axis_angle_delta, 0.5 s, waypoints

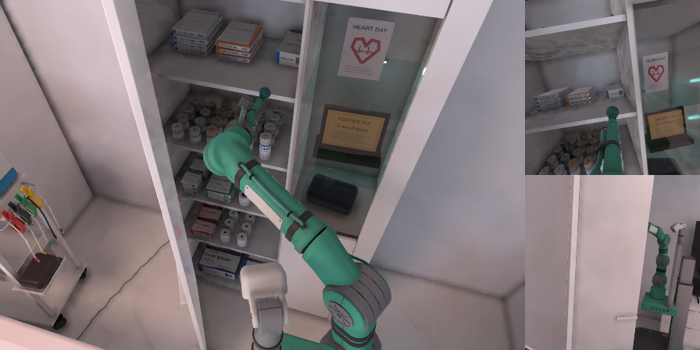R 558 341 1399, 99 -1 -14, -1 -100 0, 40. Camera -278 129 1995, 66 17 -73, 27 -96 3

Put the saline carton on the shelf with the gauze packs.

position: 17.2 -1.3 -0.9; rotation: 0.02 0.85 -0.52 2.6
